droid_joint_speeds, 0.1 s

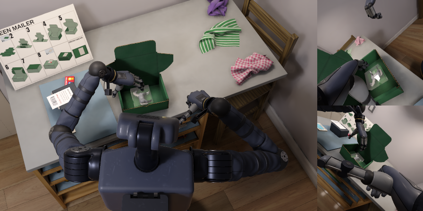R joints 24 54 -18 144 58 -82 24, 404 -174 977, 11 8 -99, 82 56 13, 17, tips 122 1 31, 20 37 110, 7 28 98, -5 28 97, -26 40 96. L joints 42 28 -29 103 69 -90 -29, 517 108 927, 2 -3 -100, -29 96 -3, 96, tips 15 19 119, 21 -112 120, 4 -113 122, -13 -113 118, -28 -111 98. Torso joints 669. Base. Camera -381 -42 2307, 52 1 -86, 2 -100 0

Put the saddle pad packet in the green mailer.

[0.01, -0.01, -0.01, 0.00, -0.01, -0.01, 0.00, 0.83, 0.000, 0.000, 0.000, 0.000, 0.000, 0.000, 0.000, 0.000, 0.000, 0.000, 0.000, 0.000, 0.000, 0.000, 0.000, -0.42, 0.57, 0.44, 0.36, 0.40, -0.02, -0.14, 0.00, 0.000, 0.000, 0.000, 0.000, 0.000, 0.000, 0.000, 0.000, 0.000, 0.000, 0.000, 0.000, 0.000, 0.000, 0.000, 0.000, 0.000, 0.000, 0.00]
